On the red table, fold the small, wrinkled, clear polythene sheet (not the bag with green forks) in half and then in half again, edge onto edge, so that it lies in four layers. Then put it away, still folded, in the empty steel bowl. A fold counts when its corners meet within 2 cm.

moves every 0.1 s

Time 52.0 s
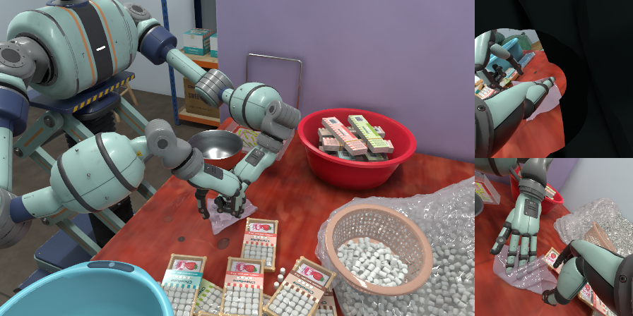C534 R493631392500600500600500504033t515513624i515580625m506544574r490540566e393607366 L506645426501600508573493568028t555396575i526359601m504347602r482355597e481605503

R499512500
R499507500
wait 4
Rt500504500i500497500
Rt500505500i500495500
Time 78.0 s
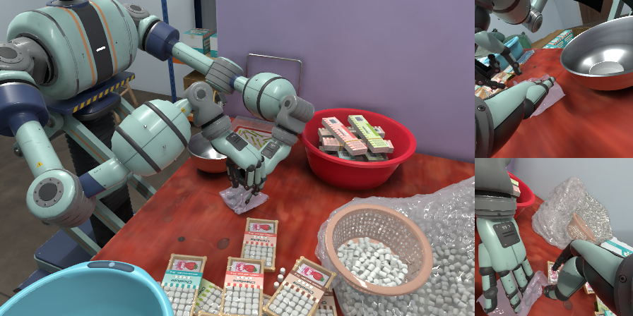C534 R505624407500600501586501449021t515522625i515572625m506543574r490540566e418607378 L515645433501600508573493568030t555396575i526356597m504347602r482355597e488598510

R499506501
R499513501
R500516500
R500514500
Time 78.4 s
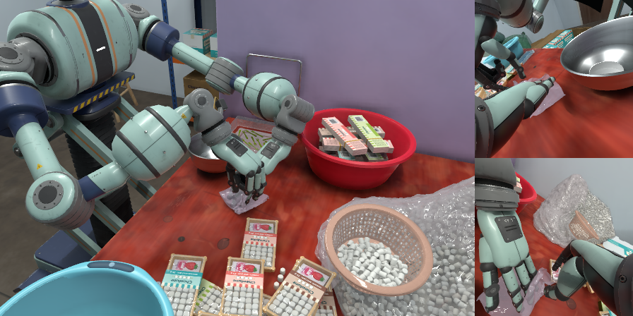C534 R505628407500600501586501449021t515522625i515572625m506543574r490540566e416609379 L515645433501600508573493568030t555396575i526356597m504347602r482355597e488598510

R499509500
hold
hold
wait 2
Rt500504500i500498500
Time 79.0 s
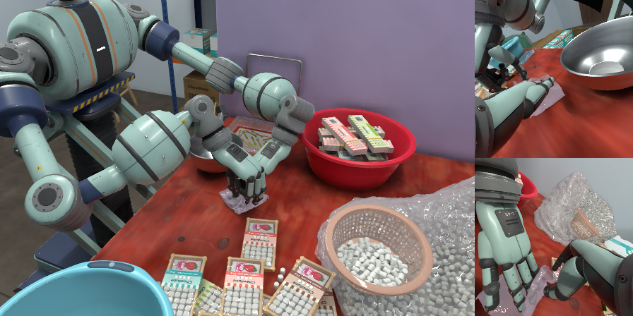C534 R505631407500600501586501449021t515522625i515572625m506543574r490540566e416610379 L515645433501600508573493568030t555396575i526356597m504347602r482355597e488598510

Rt500506500i500496500 Lm498507507
Rt500506500i500496500
Rt500505500i500496500
Rt500505500i500496500 Lm499507507
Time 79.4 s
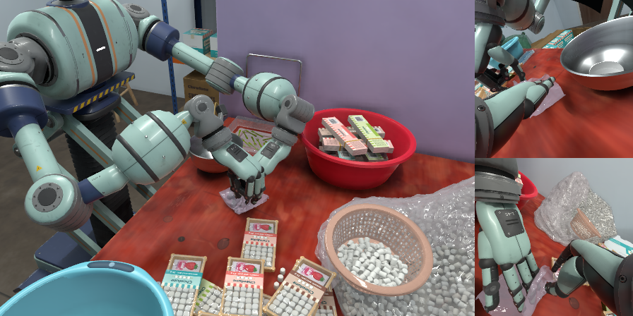C534 R505631407500600501586501449011t515529625i515567625m506543574r490540566e416610379 L515645433501600508573493568029t555396575i526356597m504347602r482355597e488598510

Rt500504500i500495500
Rt500504500i500495500
Rt500505500i500495500
Rt500505500i501495500
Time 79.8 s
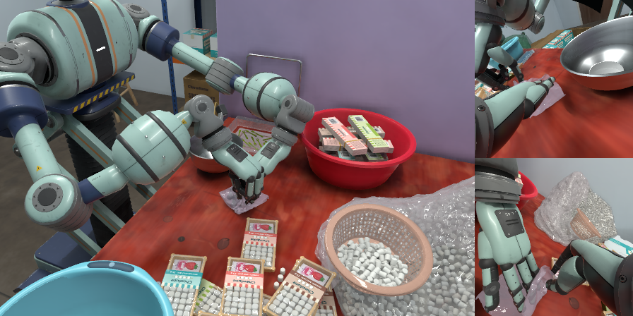C534 R505631407500600501586501449002t515535625i515561625m506543574r490540566e416610379 L515645433501600508573493568029t555396575i526356597m504347602r482355597e488598510

Rt500505500i501495500
Rt500505500i501495500
Rt499505500i500495500
Rt499505500i500495500
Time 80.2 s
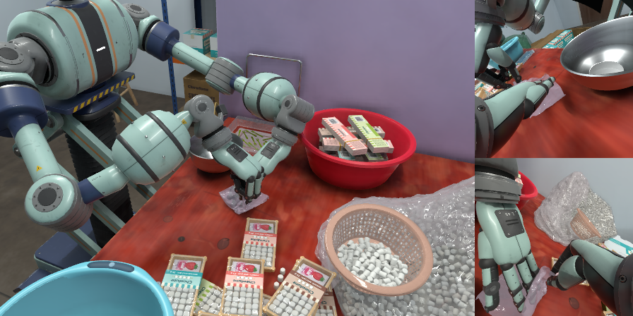C534 R505631407500600501586501449000t515541625i516555626m506543574r490540566e416610379 L515645433501600508573493568029t555396575i526356597m504347602r482355597e488598510

Rt500506500i500495500
Ri501494499
Rt500506499i501493498
Lm499506507
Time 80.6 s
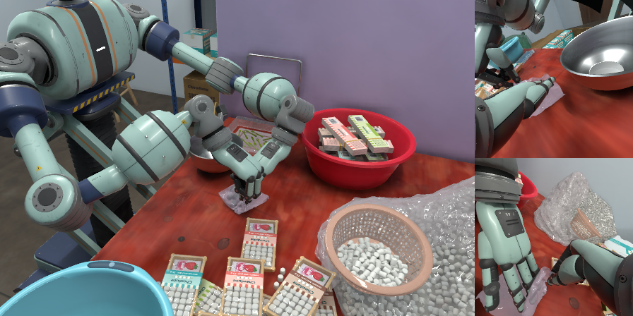C534 R505631407500600501586501449000t515541626i516554626m506543574r490540566e416610379 L515645433501600508573493568029t555396575i526356597m504347602r482355597e488598510

Rt501511496i502488496m500500498r500500499
Rt502516495i503484495m500500497r500500497
Rt502517494i503483494m500500497
Rm500500497r500500497
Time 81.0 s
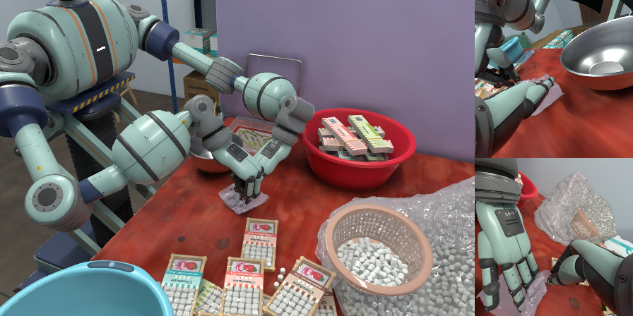C534 R505631407500600501586501449000t515541626i517553626m506544571r490540563e416610379 L515645433501600508573493568030t555396575i526356597m504346602r482355597e488598510

Rm500500497r500500497
Rm500500497
Rm500500497r500500497
Rm500500497
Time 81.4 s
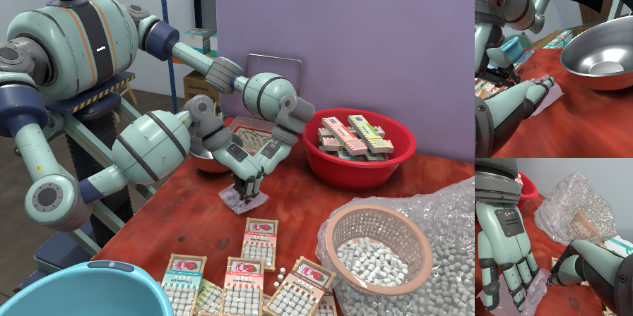C534 R505631407500600501586501449000t515541626i517553626m506544567r490540560e416610379 L515645433501600508573493568030t555396575i526356597m504346602r482355597e488598510

Rm500500497r500501497 Lm500507507
Rm500500497
R496499500500495500500r500501498
R492498499499488500500m500501498r500501499
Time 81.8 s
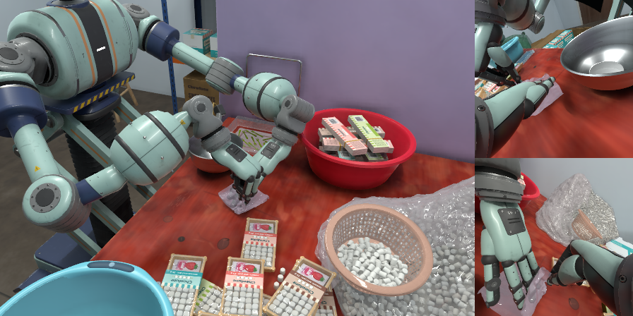C534 R504631407499600500589501454000t515541626i517553626m506544564r490542557e415610378 L515645433501600508573493568030t555396575i526356597m505347602r482355597e488598510

R489497498500484499500r500501499 Lm499507507
R488497497500482499500m500501499r500501499
R488498497500482500500
R488499498500482500500
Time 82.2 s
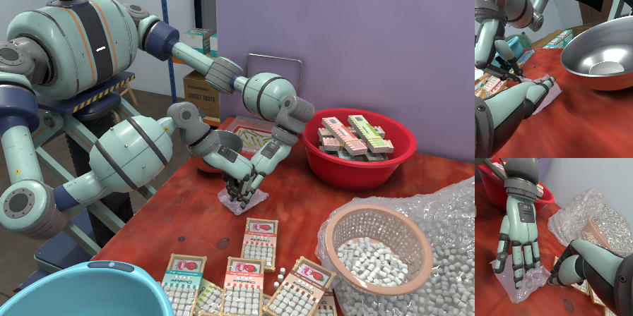C534 R500630406500600500598500479000t514541626i517552626m506545563r490543556e407609373 L515645433501600508573493568029t555396575i526356597m504347602r482355597e488598510

R489500498501482498500e484495490
R489501497501482496500
R489501497501483495500
R489503498501483495500
